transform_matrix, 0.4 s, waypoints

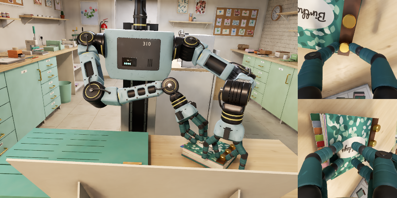R 390 247 59, 39 51 -77, 47 61 64, 14, tips 19 -15 131, 19 15 131, -19 15 131, -19 -15 131. L 515 297 57, 0 0 -100, 53 85 0, 14, tips 19 9 130, 19 -21 135, -19 -56 131, -19 56 131. Base. Camera 1062 39 441, -94 2 -33, 0 100 4
right matrix: -0.794 0.465 0.391 0.390 0.608 0.609 0.510 0.247 -0.001 0.643 -0.766 0.059; gripper: 0.014; thumb: 0.019 -0.015 0.131; index: 0.019 0.015 0.131; middle: -0.019 0.015 0.131; ring: -0.019 -0.015 0.131
left matrix: -0.850 0.526 0.002 0.515 0.526 0.850 -0.001 0.297 -0.002 0.001 -1.000 0.057; gripper: 0.014; thumb: 0.019 0.009 0.130; index: 0.019 -0.021 0.135; middle: -0.019 -0.056 0.131; ring: -0.019 0.056 0.131
base: 0.000 0.000 0.000

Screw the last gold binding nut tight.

right matrix: -0.792 0.470 0.391 0.392 0.611 0.610 0.504 0.247 -0.002 0.638 -0.770 0.048; gripper: 0.029; thumb: 0.019 -0.030 0.135; middle: -0.019 0.014 0.131; ring: -0.019 -0.034 0.135
left matrix: -0.757 0.653 0.001 0.514 0.653 0.757 -0.002 0.292 -0.002 -0.001 -1.000 0.056; gripper: 0.000; thumb: 0.018 -0.005 0.123; index: 0.019 -0.010 0.132
